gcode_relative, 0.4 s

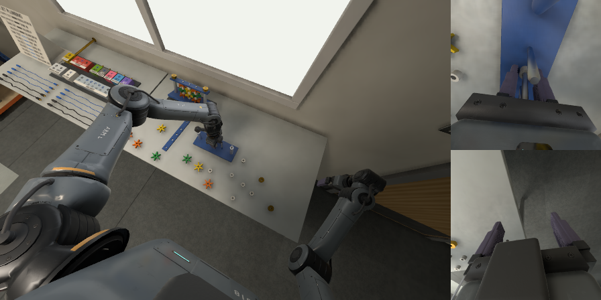R 525 -384 101, 0 0 -100, 0 -100 0, 94. L 495 243 38, 0 0 -100, 100 1 0, 32. Base. Head 28 69. Camera 209 26 849, 32 17 -93, 46 -89 0

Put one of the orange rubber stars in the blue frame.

T2 G91 G1 X0.0 Y0.0 Z3.9 A0.0 B0.0 C0.0 S34.1
